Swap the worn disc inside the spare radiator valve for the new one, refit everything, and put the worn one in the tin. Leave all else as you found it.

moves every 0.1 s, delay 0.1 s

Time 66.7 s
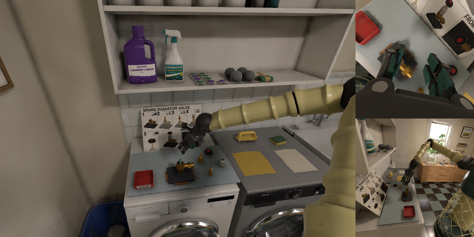C529 R511643429469586541580500560054e625544354

R480500486509522504500e485511516
R480504486508520503500
R486511490506514502500
R493515495504508502500
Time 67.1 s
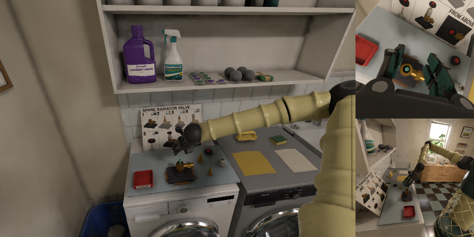C529 R504643424479579558594500535054e619549360

R499510498
hold
hold
R499499499
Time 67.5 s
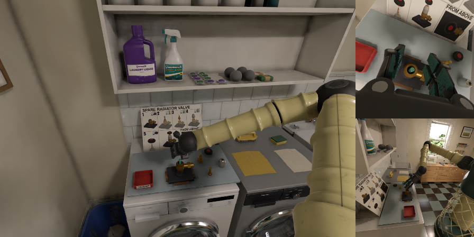C529 R501648422484576563597500524054e615550363

hold
hold
R501501501
hold
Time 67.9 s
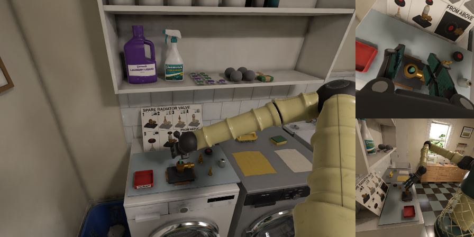C529 R502648422484576563597500524054e616550363

hold
R500509499500500499494
R501518499500500499490
R501518499500500500500
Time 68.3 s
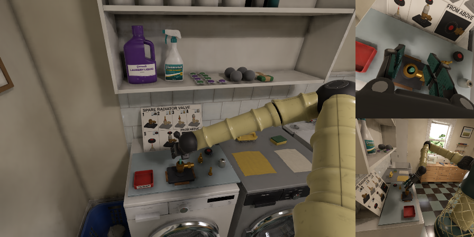C529 R502650423484576563597500524053e615550364

R501513499
R500506499
hold
R499500499
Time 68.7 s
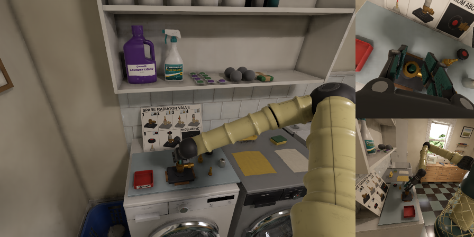C529 R502656423484576563597500524044e614552365

R500500499500500500460
R500500499500500500460
R500499499500500500461
hold
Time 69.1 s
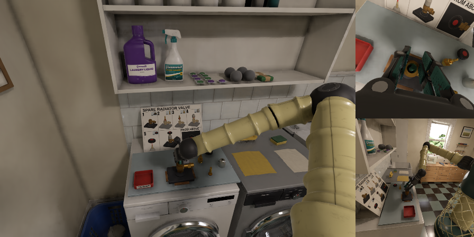C529 R502656422484576563597500524017e614553365

R499498500
R499492500
R500485499
R500477499
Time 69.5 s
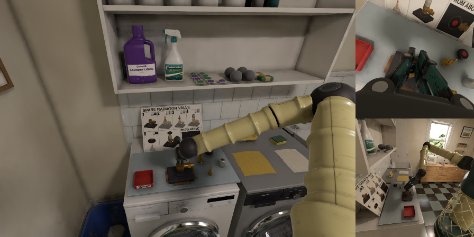C529 R502655422484576563597500524011e614552365

R499473500
R499482500
hold
hold
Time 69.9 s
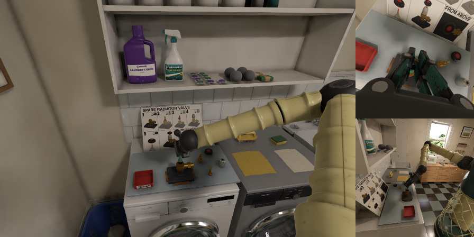C529 R502645422484576563597500524011e617549362

hold
R489497504500499500500
R476496509500498500500
R462504516500497500500
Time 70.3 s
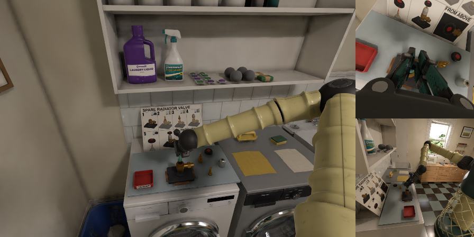C529 R500645423484576563597500525011e614548363

R453514521500495500500
R449521523500494500500
R451527521500493500500
R458536517501493501500
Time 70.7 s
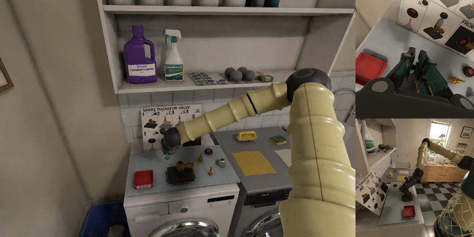C529 R482651432480577561595500531011e593544374

R466541514501494501500
R481538508500496501500
R493530503
R500520499
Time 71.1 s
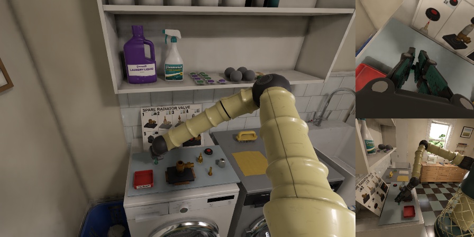C529 R467667439476577560592500538011e575551382

R501513499
R500506500
hold
hold
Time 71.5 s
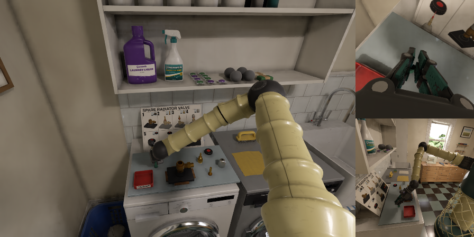C529 R467673439475576560592500539011e574556384

R500505500500500500533
hold
hold
hold
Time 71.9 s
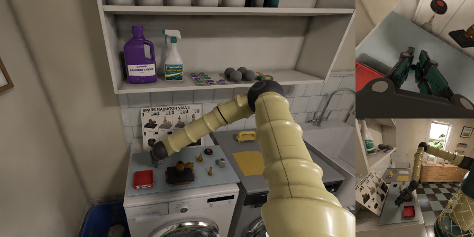C529 R467674439475576560592500539023e574556384

hold
hold
R500492499
R500481500
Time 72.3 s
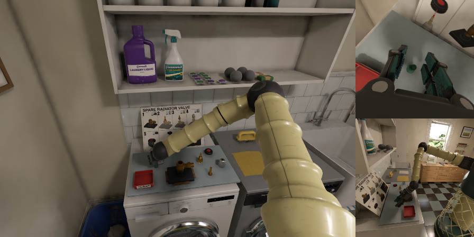C529 R467674439475576560592500539044e574556384

R505470499500501500505
R513462496500502500500
R526464494500504500508
R540472493500506500500
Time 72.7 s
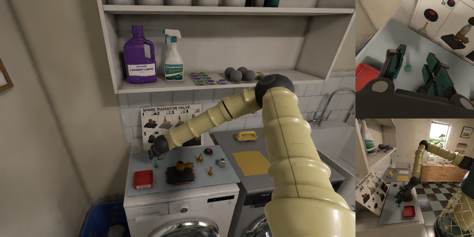C529 R470662438475576560593500538049e580549381

R550481491499508500505
R554489490499509499500
R554494490500509499505
R554498490500509499500
